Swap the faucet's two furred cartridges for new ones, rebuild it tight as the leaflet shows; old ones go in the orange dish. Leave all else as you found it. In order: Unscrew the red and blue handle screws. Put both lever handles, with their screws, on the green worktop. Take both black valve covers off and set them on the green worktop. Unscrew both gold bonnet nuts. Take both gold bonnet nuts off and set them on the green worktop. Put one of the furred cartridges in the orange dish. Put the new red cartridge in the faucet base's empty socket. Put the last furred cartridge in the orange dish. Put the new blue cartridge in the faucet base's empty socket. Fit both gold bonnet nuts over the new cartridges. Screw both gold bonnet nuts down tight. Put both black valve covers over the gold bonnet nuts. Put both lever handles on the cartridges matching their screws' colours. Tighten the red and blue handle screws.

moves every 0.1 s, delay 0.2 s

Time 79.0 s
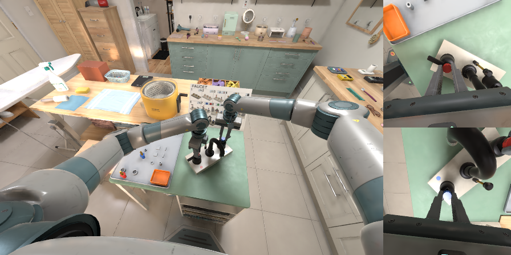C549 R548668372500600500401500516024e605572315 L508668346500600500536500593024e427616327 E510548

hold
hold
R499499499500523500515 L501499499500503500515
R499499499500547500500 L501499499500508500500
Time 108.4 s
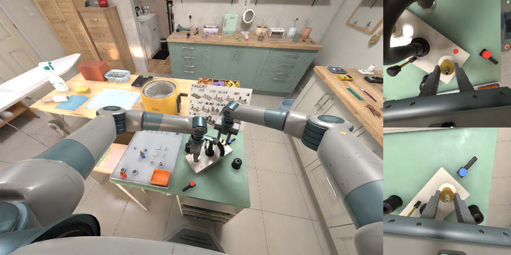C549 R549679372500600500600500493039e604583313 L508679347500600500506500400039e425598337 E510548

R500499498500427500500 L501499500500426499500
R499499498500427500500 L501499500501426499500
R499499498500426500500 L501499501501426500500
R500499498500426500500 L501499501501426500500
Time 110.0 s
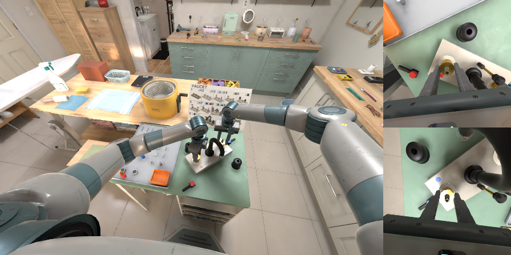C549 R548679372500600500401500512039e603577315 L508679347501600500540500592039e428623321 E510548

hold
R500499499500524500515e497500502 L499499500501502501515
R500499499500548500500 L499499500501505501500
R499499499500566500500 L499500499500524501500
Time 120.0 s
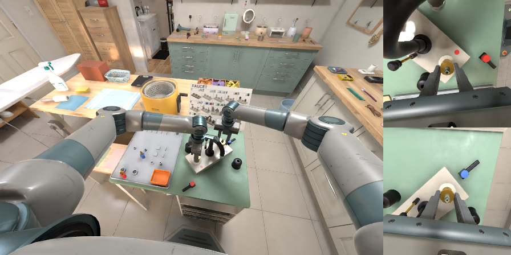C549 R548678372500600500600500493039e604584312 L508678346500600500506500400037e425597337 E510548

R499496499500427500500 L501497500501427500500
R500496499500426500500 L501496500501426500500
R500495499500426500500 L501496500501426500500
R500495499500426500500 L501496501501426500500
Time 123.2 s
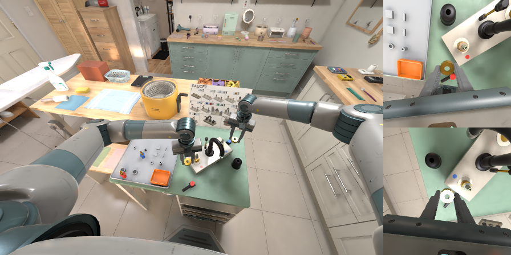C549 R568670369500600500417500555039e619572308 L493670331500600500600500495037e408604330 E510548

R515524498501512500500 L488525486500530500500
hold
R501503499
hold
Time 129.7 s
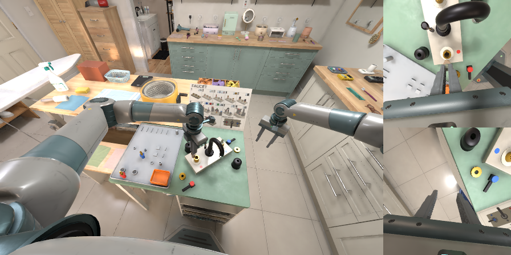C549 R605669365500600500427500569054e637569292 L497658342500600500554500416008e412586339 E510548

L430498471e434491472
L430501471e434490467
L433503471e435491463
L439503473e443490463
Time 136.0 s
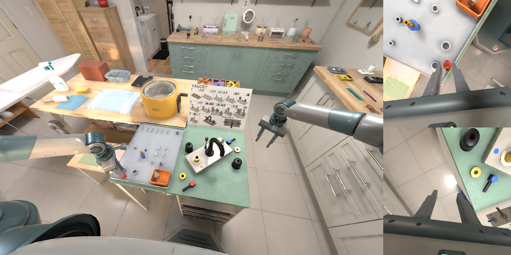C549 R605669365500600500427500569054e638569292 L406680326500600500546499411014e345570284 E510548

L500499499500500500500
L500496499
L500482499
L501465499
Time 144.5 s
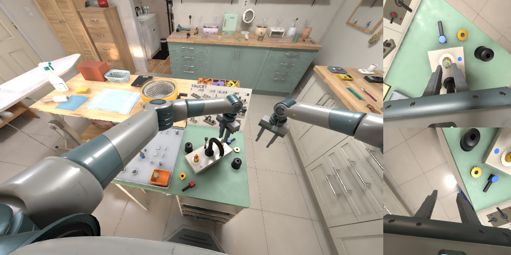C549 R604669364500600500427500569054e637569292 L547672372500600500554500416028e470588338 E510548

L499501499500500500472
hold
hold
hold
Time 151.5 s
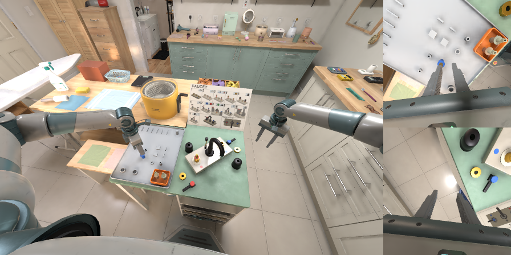C549 R605669365500600500427500569054e638569292 L427672354500600499554499416028e361577308 E510548

hold
hold
hold
L501510500500476500500
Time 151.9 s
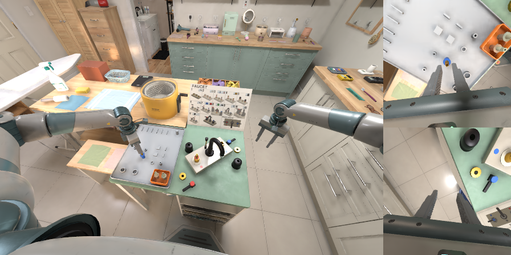C549 R605669365500600500427500569054e638569292 L425673356500600500554500416028e361577307 E510548

L501521501500455500500
L501523500500456500500
L500516500
L501506500501490500500
L501502499501497500472
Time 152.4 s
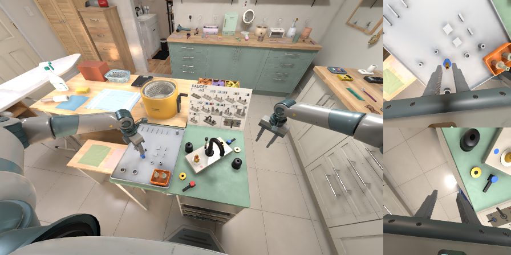C549 R605669365500600500427500569054e638569292 L425680356500600499584499445028e362581307 E510548

hold
hold
L500499499
L500497499
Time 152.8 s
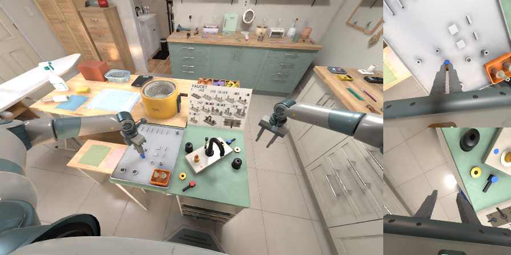C549 R605669365500600500427500569054e638569292 L425680357500600500585500448008e362582307 E510548

L500483500
L501467500
L505456501500501500500
L511456502500503500500e502482509
L526460506499505500500e513487520
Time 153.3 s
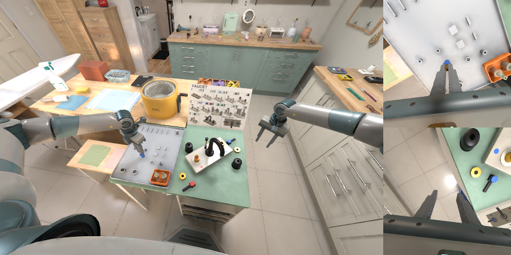C549 R605669365500600500427500569054e638569292 L425674357500600500585500447008e361578307 E510548

L540466511499506500500
L556472516499506500500
L566478520500507500500
L574484521500507500500
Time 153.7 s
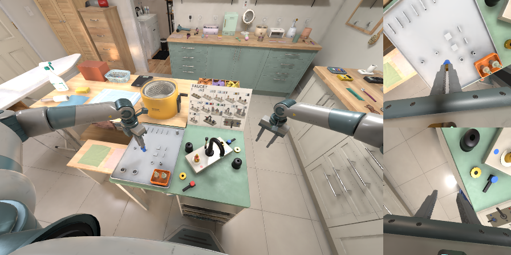C549 R605669365500600500427500569054e638569292 L434661360501600500582499443008e367575315 E510548

L577489522501507500500
L578493522501507500500
L577495523501507500500
L577498523501507500500e573504536
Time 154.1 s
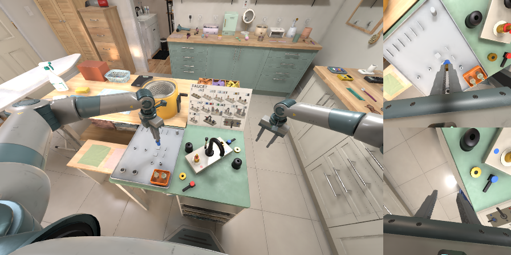C549 R605669365500600500427500569054e638569292 L458656367500600499577499437008e386578329 E510548

L577500522501507500500
L577499523501507500500
L576498523501507499500
L575498524501507499500
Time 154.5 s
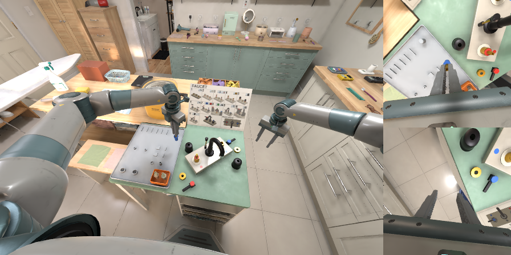C549 R605669365500600500427500569054e638569292 L484656375500600499572500431008e411579341 E510548

L575499523501507499500
L576500520501507500500
L577500513502506500500
L574501497502506499500
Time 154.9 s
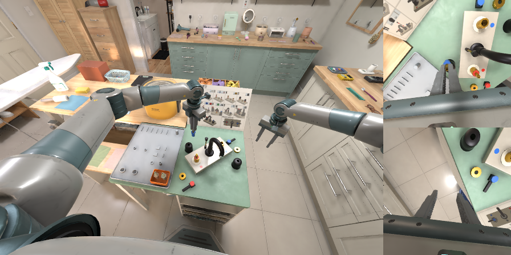C549 R605669364500600500427500569054e638569292 L510656383500600498566499425008e438579345 E510548

L570503480502507499500
L561504469501507499500
L552504467501507499500
L537504473500506499500
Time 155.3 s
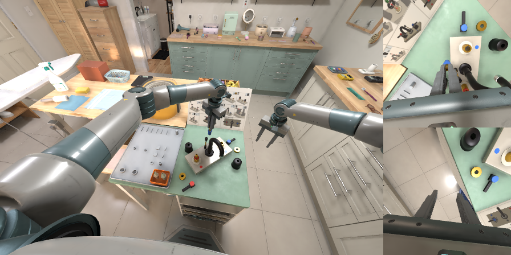C549 R605669364500600500427500569054e637569291 L534657381500600500560500420008e460579343 E510548

L524505481500505500500
L512507489500503500500
L505509495
L500508498
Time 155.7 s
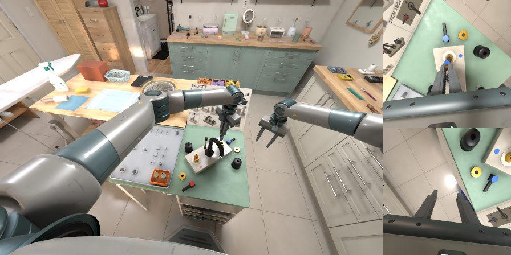C549 R604669365500600500427500569054e637569292 L547659373500600500555500416008e469581341 E510548

hold
hold
hold
hold
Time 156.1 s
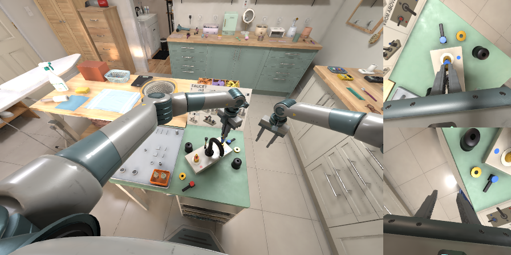C549 R604669364500600500427500569054e637569292 L548661372500600500554500416008e469582341 E510548

hold
hold
hold
L498498499
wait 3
L498501498
L498505498
L498512498
L498517499
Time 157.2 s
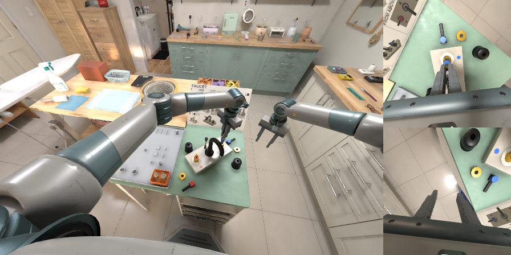C549 R604669364500600500427500569054e637569292 L548662372500600500554500416008e469582341 E510548

L498522499
L498522499
L499519499
L499514499
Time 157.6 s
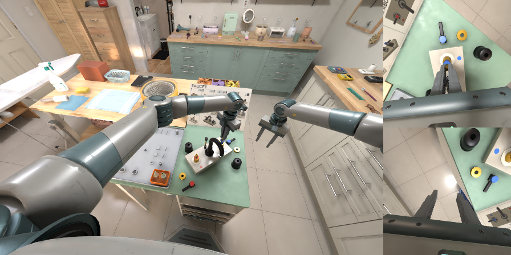C549 R604669364500600500427500569054e637569292 L548668372500600500554500416008e470586339 E510548

hold
hold
hold
hold
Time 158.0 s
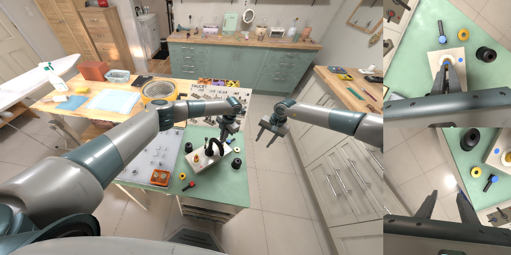C549 R604669365500600500427500569054e637569292 L548672372500600500554500416008e471588338 E510548

L499501499500500500520
hold
hold
hold
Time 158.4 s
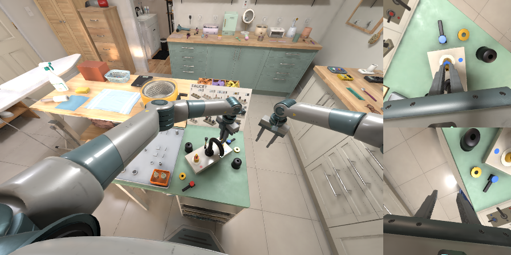C549 R605669365500600500427500569054e637569292 L548673372500600500554500416028e471588338 E510548

L498494498
L498487498
L498481499
L498477499
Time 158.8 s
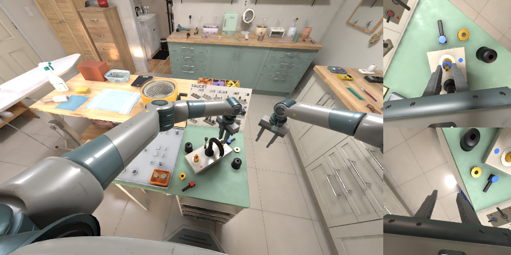C549 R604669364500600500427500569054e637569292 L548672372500600500554500416028e470587339 E510548

L496479500500499500526
L492484504500497500500
L482489511500495500500
L471492520500493500500
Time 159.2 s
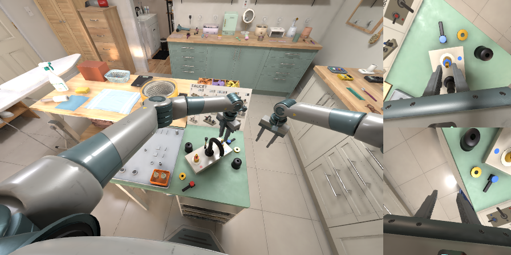C549 R604669365500600500427500569054e637569292 L547666372500600500554500416053e468584340 E510548

L457494528500492500500
L444495534500491500500
L434496528500490500500
L428497513500490499500
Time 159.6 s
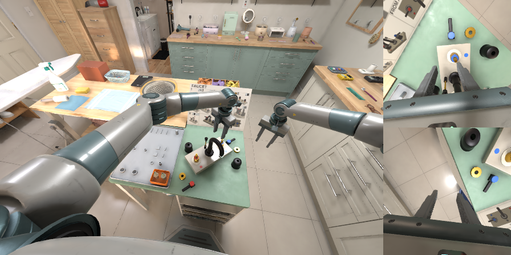C549 R604669365500600500427500569054e637569292 L537663380500600500561500421054e459582343 E510548

L430498489500490500500
L438499465499491500500
L449499446499491500500
L460499433499491500500
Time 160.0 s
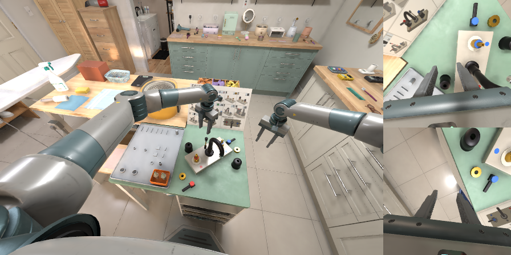C549 R605669364500600500427500569054e637569291 L515663383500600501570500428054e436582344 E510548

R495499500 L468500427499490500500
R486500502 L472501424499490501500
R472504504 L473503424499490501500
R457508505 L472504423499491500500
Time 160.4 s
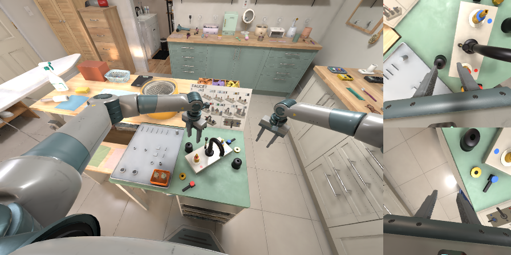C549 R604669365500600500427500569054e637569292 L501663362501600501577500436054e417585341 E510548

R445515506 L473505426499491500500
R440523506e462516530 L476506434499491500500
R444534506 L482506447499491500500
R454547505 L487507462499492500500
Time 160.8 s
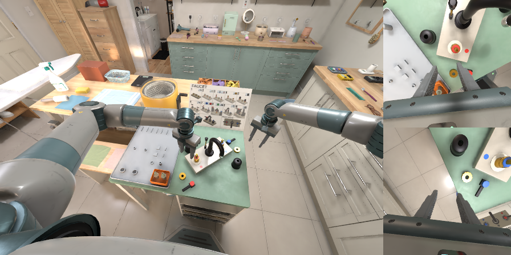C549 R590672367500600500427500569054e629573300 L492664338501600501584500445054e406590336 E510548

R468545503 L493513477
R483530501 L497524489499497501500
L500533495
R499502499 L500539498
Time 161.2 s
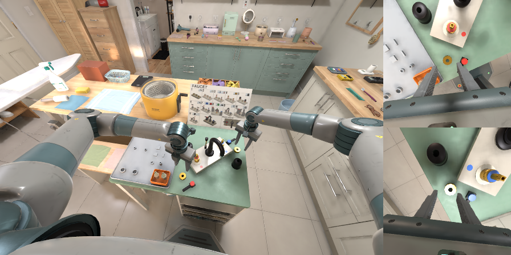C549 R576687369500600500427500569054e618582305 L488668326501600501588500452054e404595332 E510548

L500541498e502518492
L499542499
L499534500
L499521499
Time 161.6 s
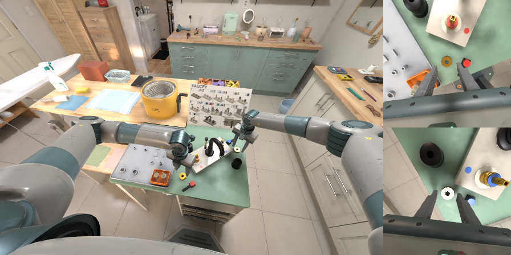C549 R575689369500600500427500569054e618582306 L488681325500600500588500453054e405602330 E510548

hold
hold
L499500499
hold
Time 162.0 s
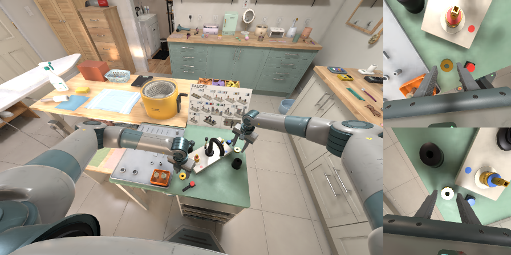C549 R575689369500600500427500569054e618582305 L488688325500600500588500453054e405605328 E510548

hold
hold
R500499499 L501499500
R501499499
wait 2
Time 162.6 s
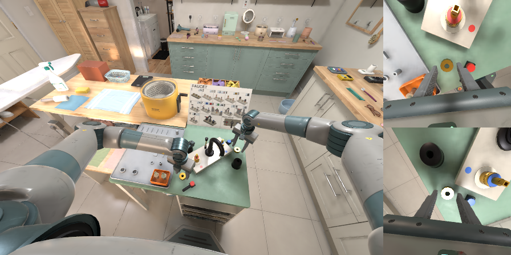C549 R575689369500600500427500569054e618582305 L488688325500600500588500453054e405605328 E510548

hold
R499508499 L499509499
R498516500 L498518498
R498518500 L497520498
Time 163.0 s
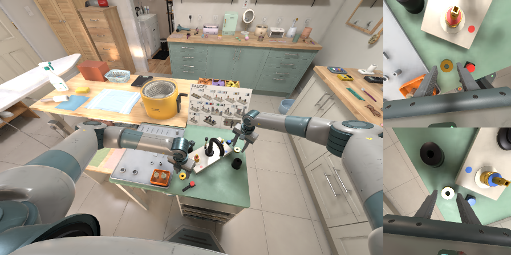C549 R575689369500600500427500569054e618582305 L488688325500600500588500453054e405605328 E510548

R499512500 L498513498
L499506499
R500501499500500500460 L500502499500500500460
R500499498500500500460 L500500499500500500460
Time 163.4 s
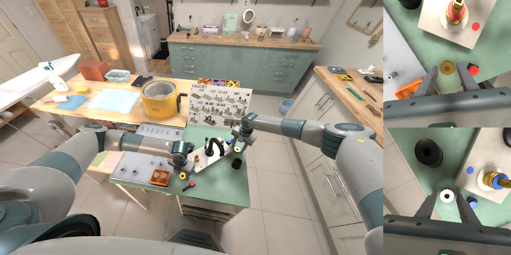C549 R575694369500600500427500569054e616586306 L488694325500600500588500453054e405607326 E510548

R500499499500500500461 L500499499500500500460
R500499499 L500499499500500499490
R500496499 L500496499500500499490
R500479499 L500479499500500500490
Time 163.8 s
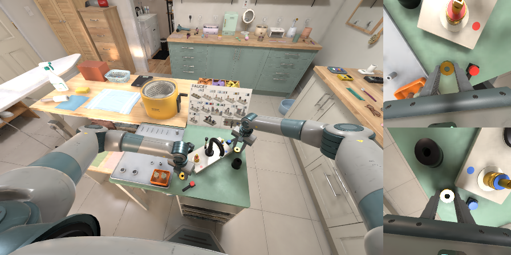C549 R575694369500600500427500569039e615586306 L488694325500600500588500453037e405608326 E510548

R498459499500499500500 L502460500
R492440500500493500500 L507442506500503500500e504470519
R482432500500486500500 L513435513500507500500e511463524
R469436503499478500500 L524437525500512500500
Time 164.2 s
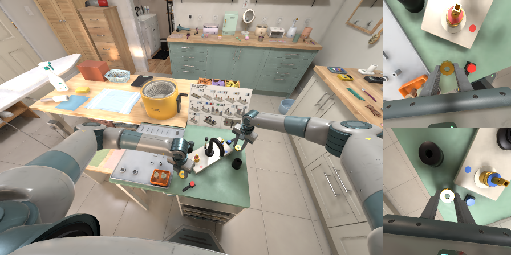C549 R574684369500600501426500567039e619579306 L488684326501600500588500452037e404603329 E510548

R458445506499471500500 L532445534500516501500
R450460508499467500500 L539459541500519501500
R447472508500466500500 L539472541500519500500
R454487505500470500500 L534487535500516500500
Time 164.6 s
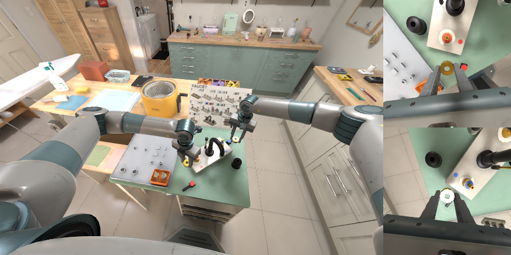C549 R562665371500600500409500542039e615569311 L498665336500600500579500438037e413591338 E510548

R465499502500475500500 L526498526500513499500
R479512500500485500500 L515511514501508499500
R490521499 L507518505
R497521499 L502520500
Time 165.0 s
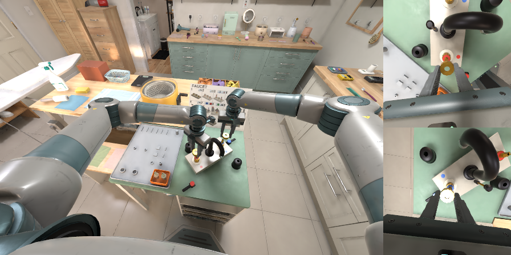C549 R549663373500600500401500513039e606569315 L508663346500600499568499426037e423587341 E510548

R500517498501499500500 L501516499
L500510499
R500504498
hold
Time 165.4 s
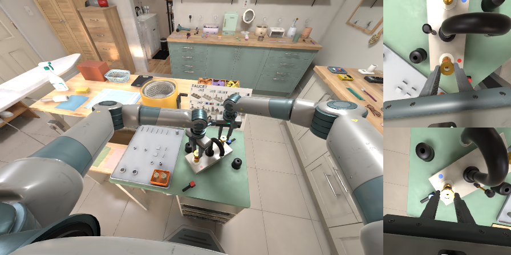C549 R548670372500600500401500511039e605573315 L508669346501600500567499426037e424591340 E510548

hold
R499499498 L499499500
R498501498 L499501501
R498505497 L499505501
R499509498 L499510500
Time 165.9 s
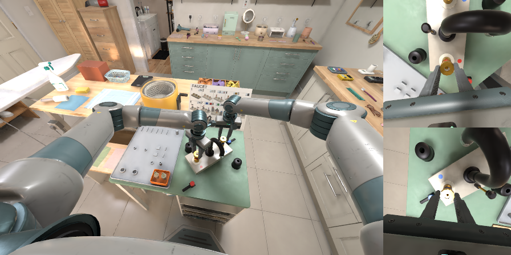C549 R548670372500600500401500511039e605573315 L508670346501600500567500426037e424591340 E510548

R500508498
hold
L500501498
L500500498
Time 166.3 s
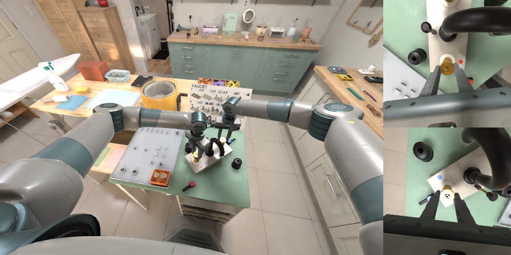C549 R548673372500600500401500511039e604575315 L508673347500600500567500426037e424593339 E510548

hold
hold
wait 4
R500500499 L501500499500478500500
R500502499 L501502499500455500500
